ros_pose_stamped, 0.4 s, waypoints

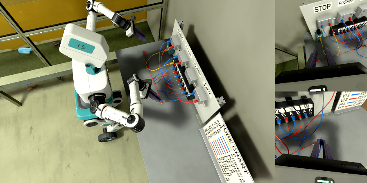R 449 -235 943, 58 -34 -74, -51 -86 0, 14. L 463 201 1098, 66 -10 -74, -15 -99 0, 34. Base. Camera 226 -708 2109, 8 44 -90, 97 -24 -3
right_pose: {position: {x: 0.4486, y: -0.2349, z: 0.9434}, orientation: {x: 0.901, y: -0.245, z: 0.345, w: 0.096}}
right_gripper: {position: 0.0137}
left_pose: {position: {x: 0.4628, y: 0.2006, z: 1.0976}, orientation: {x: 0.930, y: -0.070, z: 0.359, w: 0.029}}
left_gripper: {position: 0.0337}
base: {forward: 0.0000, left: 0.0000, turn_left: 0.000}

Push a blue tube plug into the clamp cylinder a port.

right_pose: {position: {x: 0.5298, y: -0.1814, z: 1.0488}, orientation: {x: 0.930, y: -0.090, z: 0.355, w: 0.036}}
right_gripper: {position: 0.0004}
left_pose: {position: {x: 0.4626, y: 0.2009, z: 1.0976}, orientation: {x: 0.930, y: -0.070, z: 0.359, w: 0.029}}
